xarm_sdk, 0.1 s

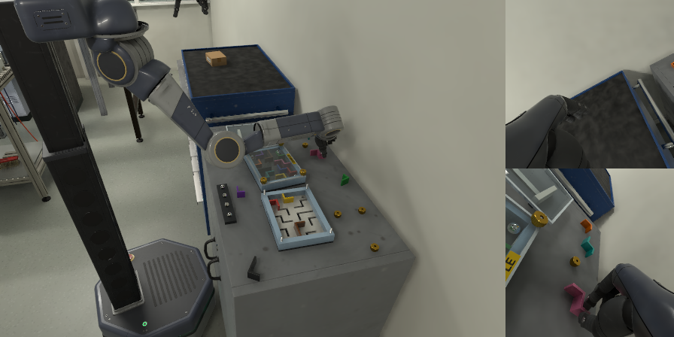R 637 -268 29, 28 -1 -96, 40 91 10, 0, tips 15 36 124, 17 52 126, 6 44 68, -10 40 60, -21 39 55. L 398 311 383, 0 0 -100, -100 0 0, 96, tips 15 12 123, 21 -106 124, 4 -106 125, -13 -107 122, -28 -104 102. Base. Camera 17 -979 643, 36 72 -60, 90 -44 0
right.set_servo_cartesian([637.3, -268.3, 29.5, 173.9, 15.0, 154.8])
right.set_gripper_position(0)
right.move_thumb(15.1, 36.3, 124.2)
right.move_index(17.0, 52.0, 125.7)
right.move_middle(6.0, 44.1, 68.3)
right.move_ring(-9.5, 39.9, 60.4)
right.move_little(-20.9, 39.1, 54.7)
left.set_servo_cartesian([398.2, 310.6, 382.8, 179.8, 0.0, -90.0])
left.set_gripper_position(850)
left.move_thumb(15.0, 12.0, 123.1)
left.move_index(21.1, -105.7, 124.2)
left.move_middle(4.0, -106.2, 125.3)
left.move_ring(-12.5, -106.9, 121.5)
left.move_little(-28.2, -104.4, 102.2)
base.move(0.0, 0.0, 0.0)

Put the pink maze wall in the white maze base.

right.set_servo_cartesian([637.3, -268.0, 42.3, 173.9, 15.0, 154.8])
right.move_thumb(16.0, 42.5, 122.0)
right.move_index(17.8, 45.2, 122.7)
right.move_middle(6.0, 44.1, 65.7)
right.move_ring(-9.5, 41.0, 58.8)
right.move_little(-20.7, 39.5, 53.6)
left.set_servo_cartesian([398.0, 310.4, 382.9, 179.9, 0.0, -90.0])
base.move(-0.1, 0.1, 0.0)
